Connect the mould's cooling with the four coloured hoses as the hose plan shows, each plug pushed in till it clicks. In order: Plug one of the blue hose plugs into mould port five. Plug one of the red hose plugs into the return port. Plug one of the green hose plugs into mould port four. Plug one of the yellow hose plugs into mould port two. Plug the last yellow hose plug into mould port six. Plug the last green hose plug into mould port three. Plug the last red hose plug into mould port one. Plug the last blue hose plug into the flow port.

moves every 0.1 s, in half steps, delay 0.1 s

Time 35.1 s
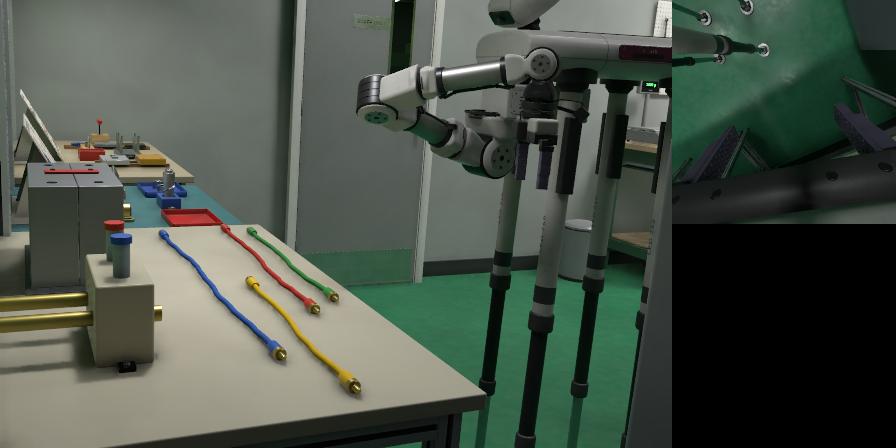C512 R598551611500600500511500401110e521515653

hold
B501502500
B504507500
B508515500
B513522500
B517529500
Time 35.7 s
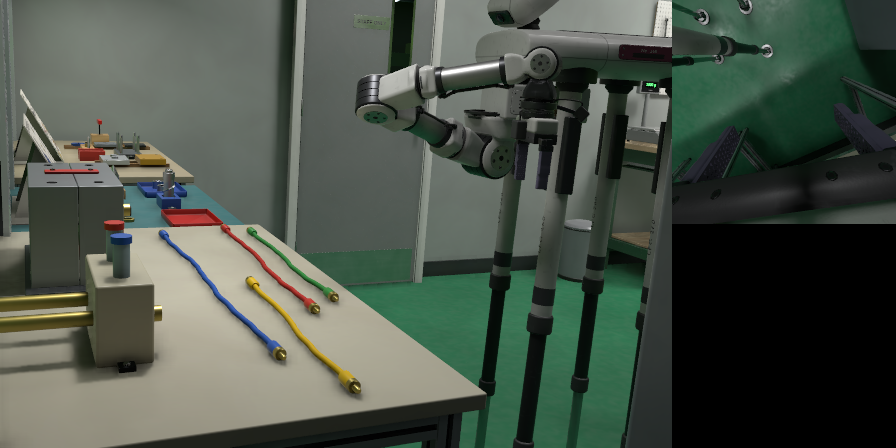C512 R598551610500600500511500401110e520515651

B519534500
B521538500
B523540500
B524541499
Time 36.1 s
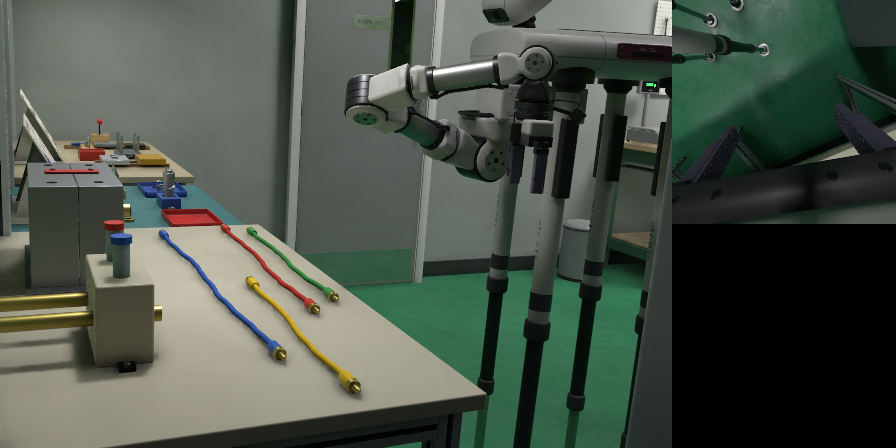C512 R591551594500600500511500401110e514515636

B524541499
B522540500
B520536500
B518532500
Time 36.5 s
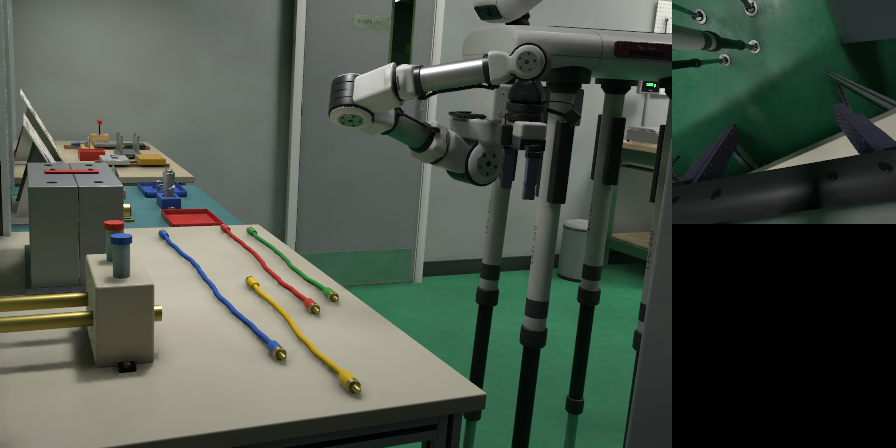C512 R584551578500600500511500401110e506515619

B515526500
B512520500
B507512500
B503505500
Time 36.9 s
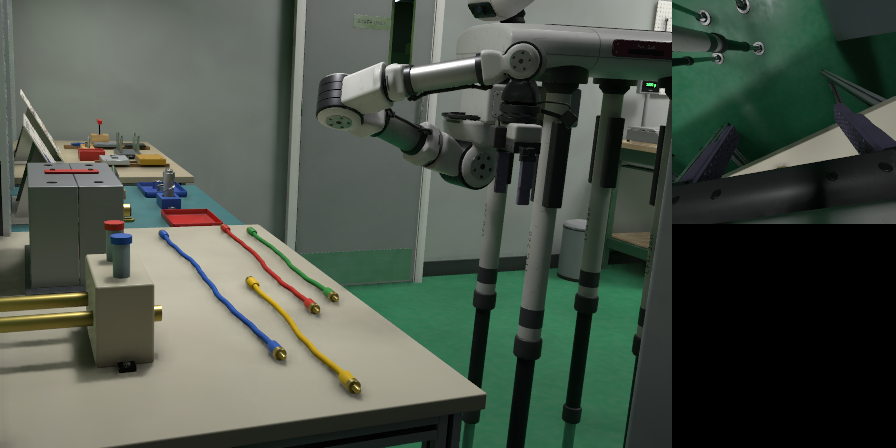C512 R578551565501600500511500401110e501515607

hold
hold
hold
hold
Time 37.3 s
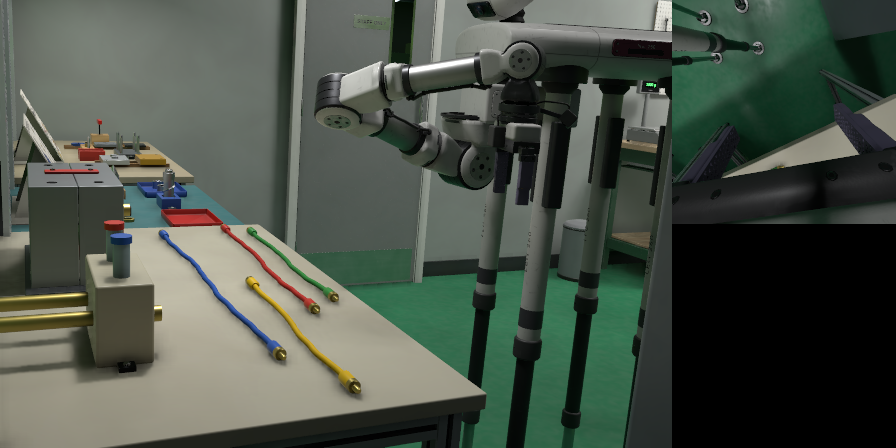C512 R577551563500600500511500401110e500515605

R493502505500506500460
R482504512500512498460
R464506523501524496460
R449508533499536494500
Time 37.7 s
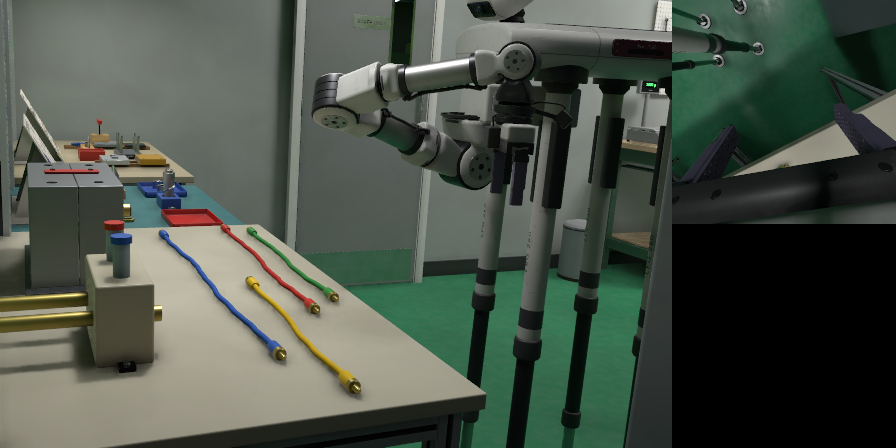C512 R575551564501600500505500400104e499515607

R431512545499550492460
R416514553499560492460
R407516558497566492464
R405516557497568492500
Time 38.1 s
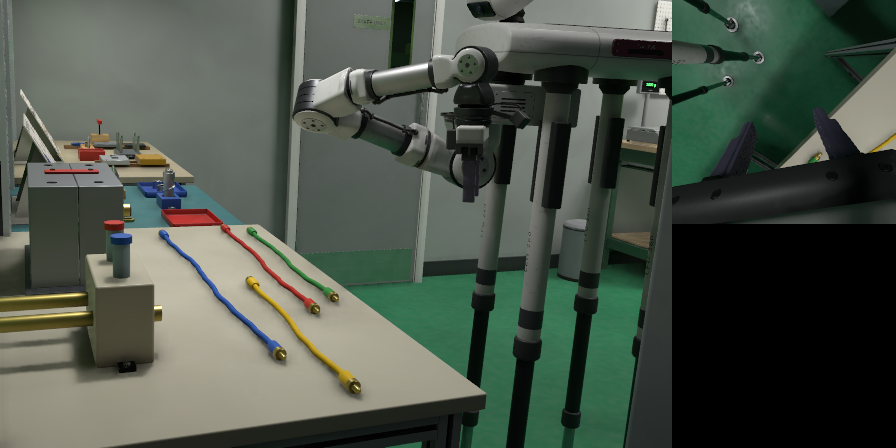C512 R559554574507600497468499405059e489519627

R405516559495570491500
R403516557495568491500
R403516557493568493500
R403518557493568495500
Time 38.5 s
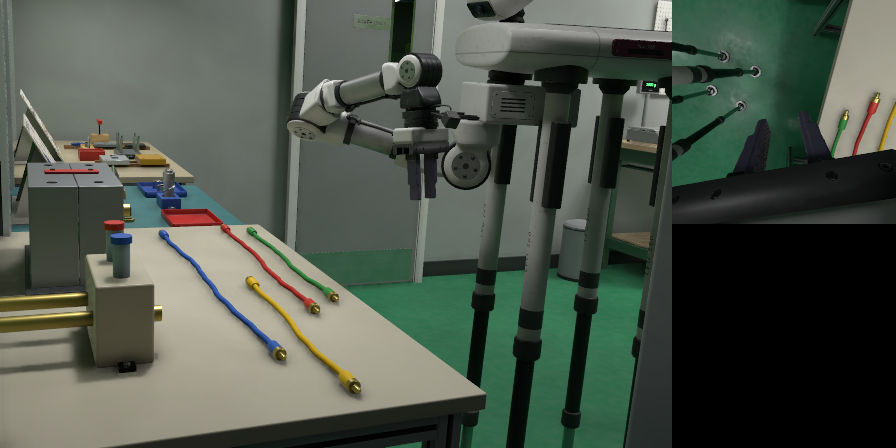C512 R542557584510599490431500428034e484526659

R401518559492568497500e534544636
R401516559492568497500e541546623
R399516557490570497500e552538616
R399516557490570499500e558534607
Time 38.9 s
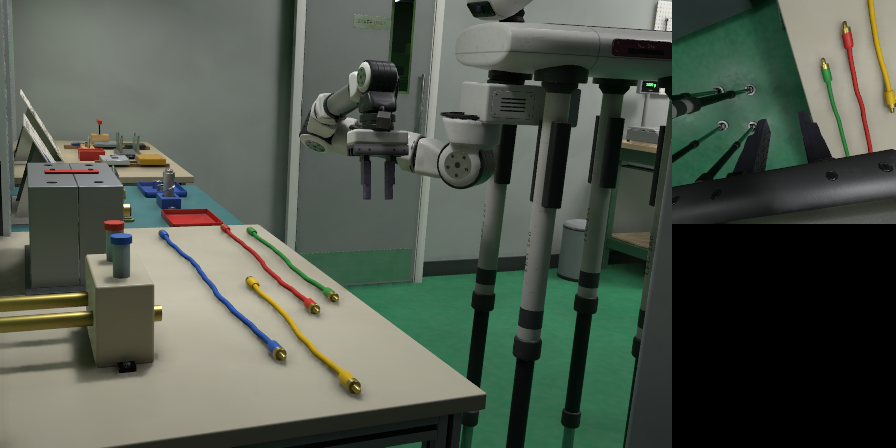C512 R519561598506598479403500476034e491536688

R397516558492568501500e559528595
R397514558492568503500e556530578
R397514558491568505500e557520570
R397516560491568505500e553520558
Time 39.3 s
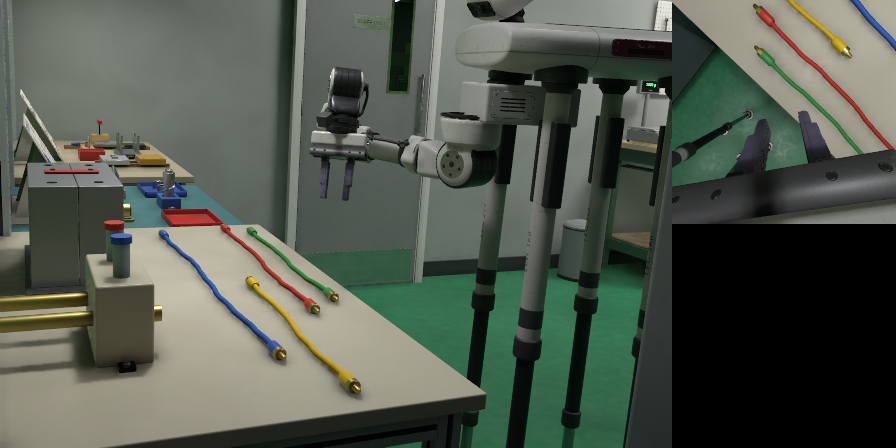C512 R498564610493596472403500525034e503543708

R396516562491568505500
R397514560491568507500
R397514560493570509500
R394514562495570509500
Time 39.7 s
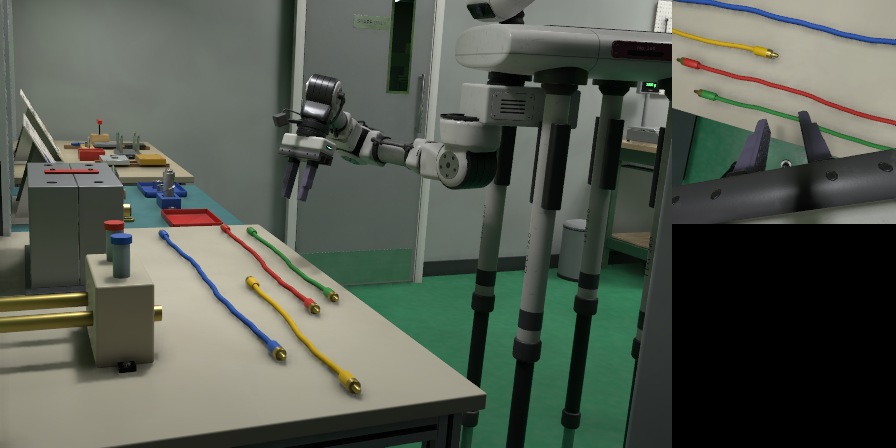C512 R476567623476593473426501568034e513546719

R394514564495568509500
R396516566496568512500
R398516567498568512500e496498497
R398514565498570512500
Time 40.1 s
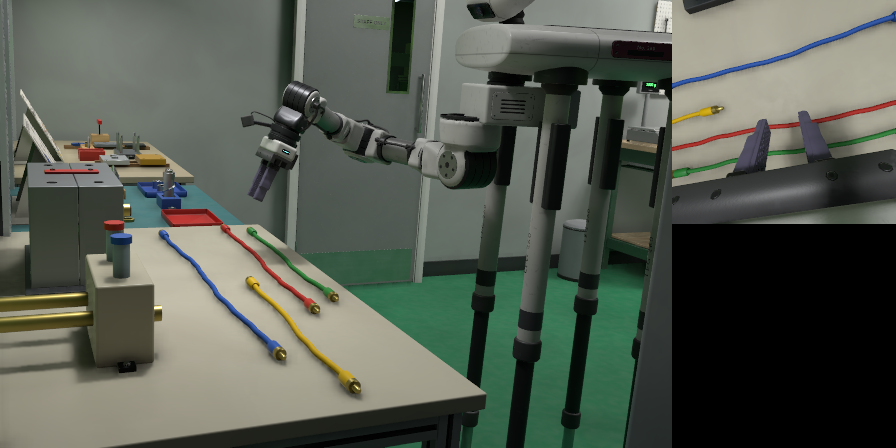C512 R457570636462591484462500592034e517545722

R398514565498570512500
R398516567500568512500
R400514567502568512500
R402512567504568513500
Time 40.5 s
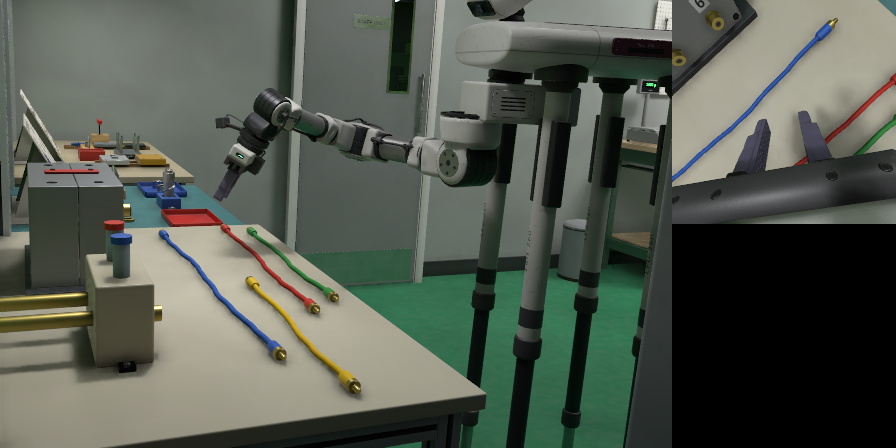C512 R434574652452587508517500599034e514545719

R402512565507568511500
R402514565507570509500
R406516564507570509500
R413520561509566509500
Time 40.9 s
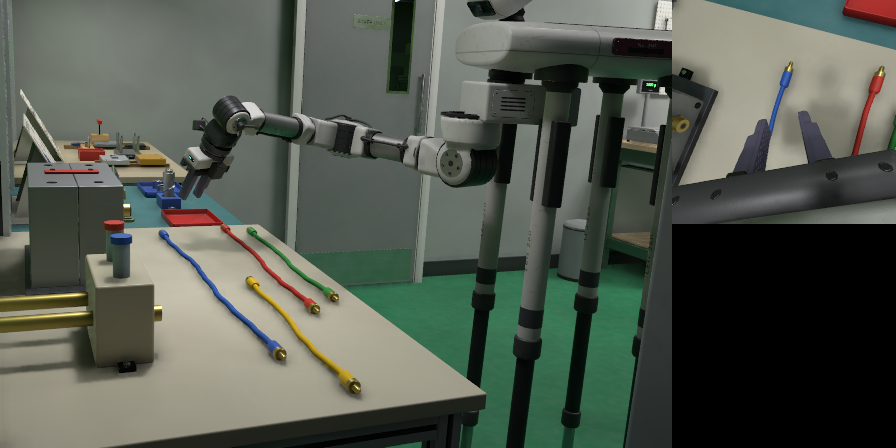C512 R416577665456584531557500582034e505542710

R431528547509558507500
R451536532507550507500
R471540518505534505500
R485536506504520503500
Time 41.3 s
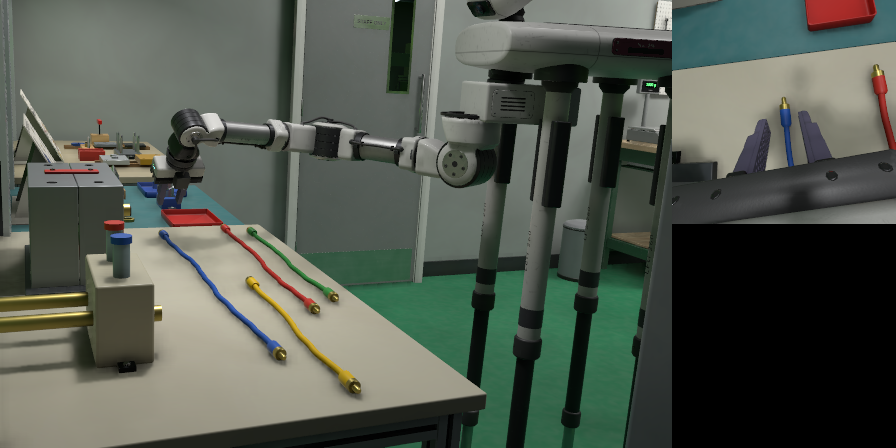C512 R402583676470580552586500551034e494543696

R492522499
hold
hold
hold
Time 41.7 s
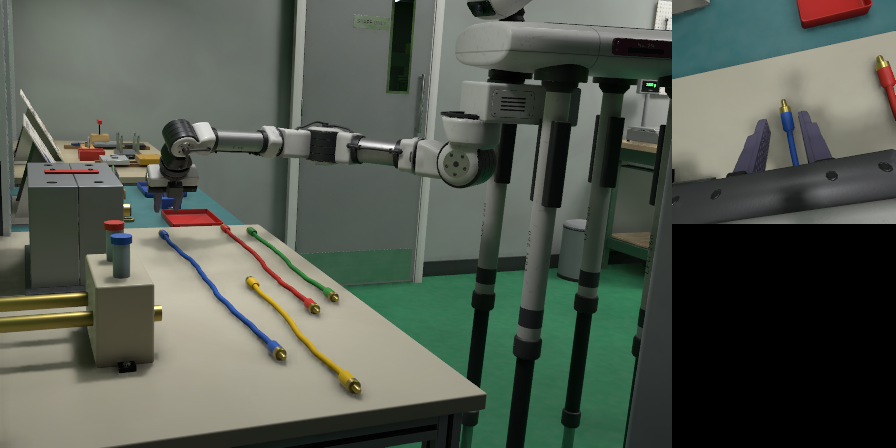C512 R400588677474579555590500543034e492545692

hold
R498514502
R497528504
R497544508
R495552509
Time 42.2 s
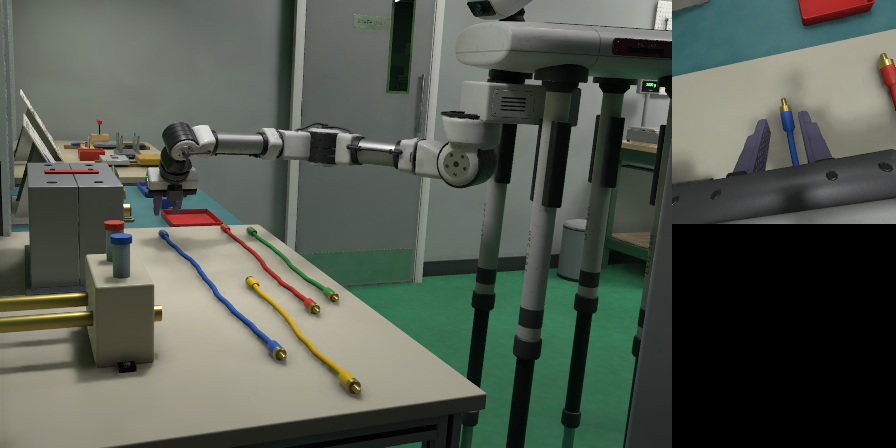C512 R399589678473579555590500543034e492547692

R494558511
R495556509
R495546509
R495534505
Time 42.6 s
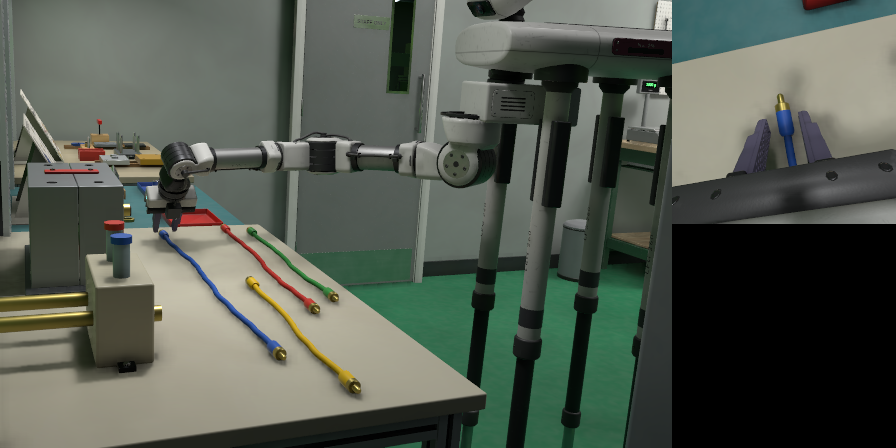C512 R398602680474579555590500543034e492552692

R497518504
hold
R500510502500500500466
hold
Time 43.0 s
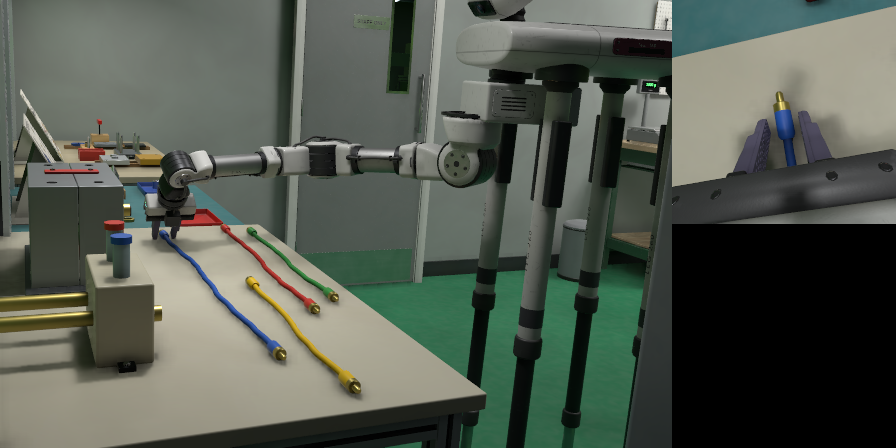C512 R398605680473579556590500543034e492554692

hold
hold
hold
hold
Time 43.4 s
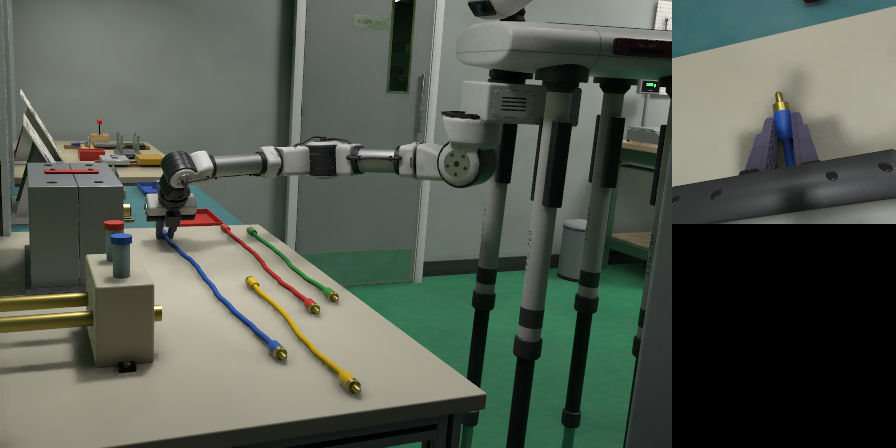C512 R398605681473578556590500543018e492554692

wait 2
R501494492500494500500
R504474482500488500500
R508448471500474500500
R511434461498460500500
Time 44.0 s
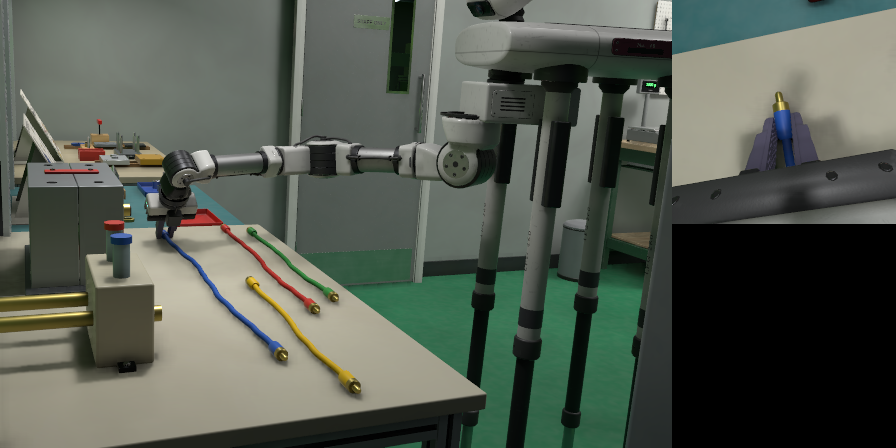C512 R398603679471578555588500547018e493553693

R518444442498448498500
R525462423500442498500e527488540
R533482406500438500500
R536494400500438500500
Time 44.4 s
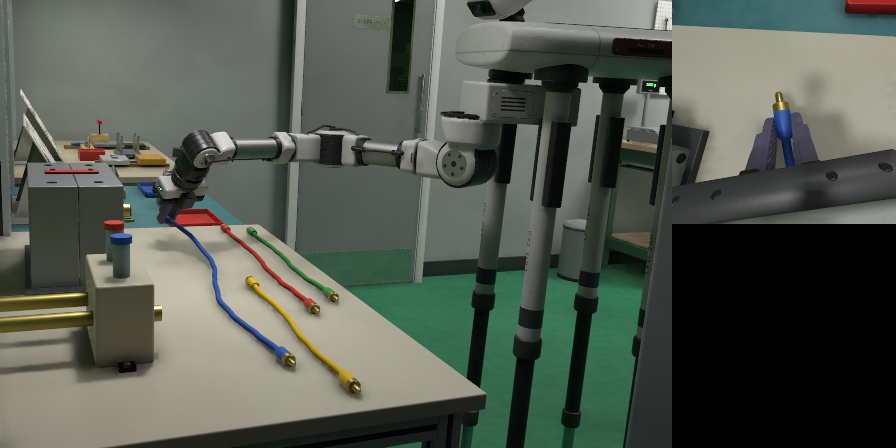C512 R402592667455579542567500574018e498548701

R539500396500438500500
R539504392500438500500
R541504391498438500500
R541502395498438498500
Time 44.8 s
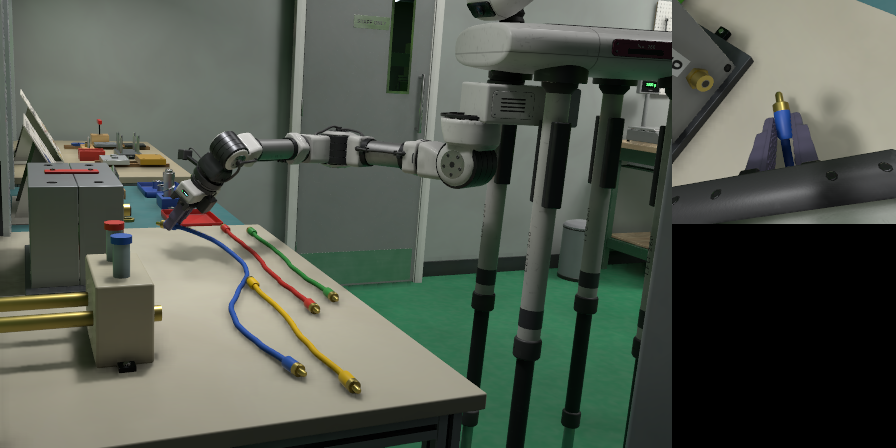C512 R410592646441578518529499596018e501549706

R530502399498438498500
R515502405500440500500
R484502423500444500500
R457502444498452500500
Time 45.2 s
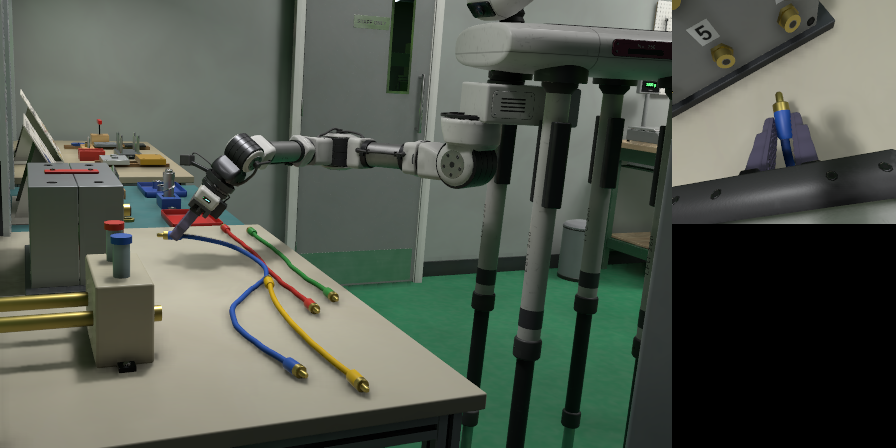C512 R416592625439579491485499599018e501550706

R448502465498468500500
R455504478498484500500
R473502488500494500500
R488500496
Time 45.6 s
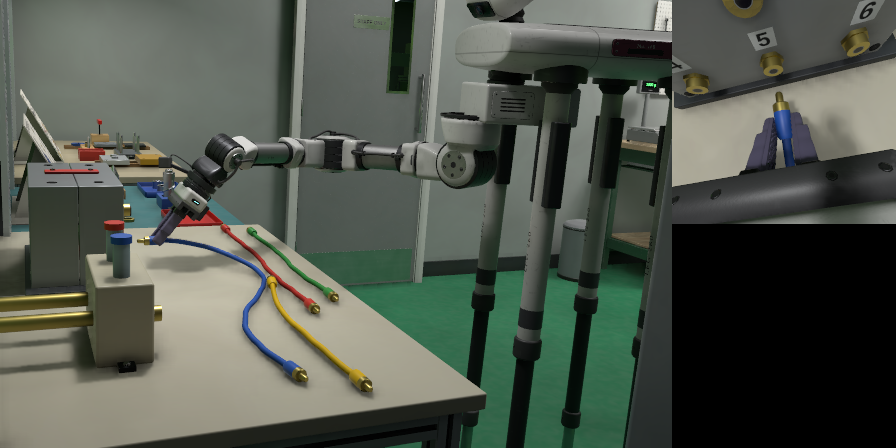C512 R407593616444579476461500592018e497551700

hold
hold
hold
hold
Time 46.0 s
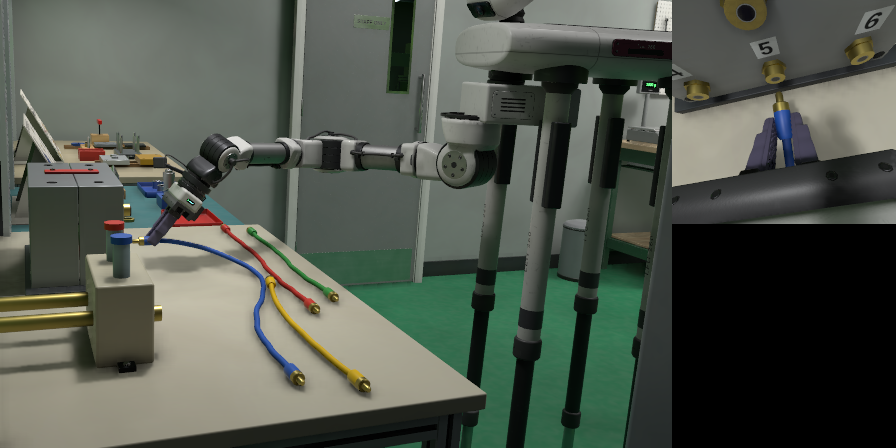C512 R406593615444579476460500592018e496551699

hold
R502500502
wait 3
R489498494
R479496489
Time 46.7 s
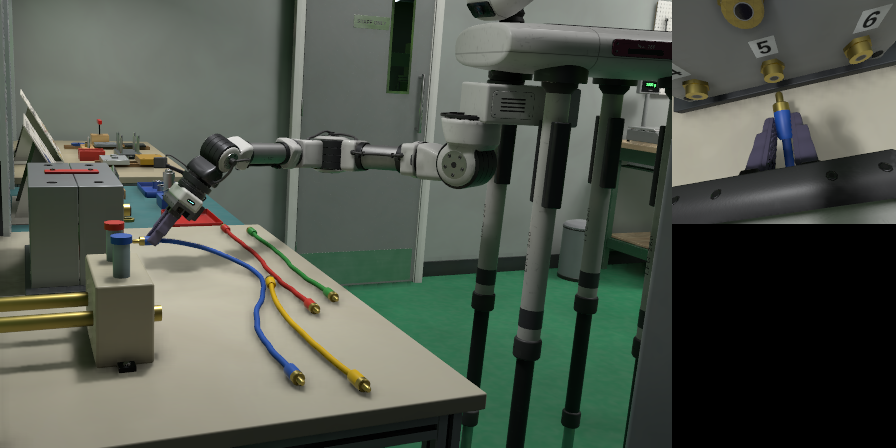C512 R406593615444579476461500592018e496551699

R476496487
R477498489
R479498491
R479498491
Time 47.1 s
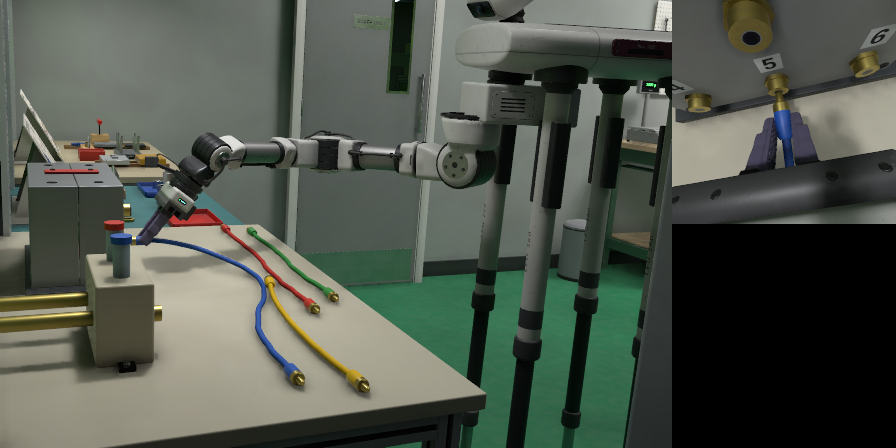C512 R402592613444579476461500592018e494551695

R475500490
R475500490
R477500491
R487500494
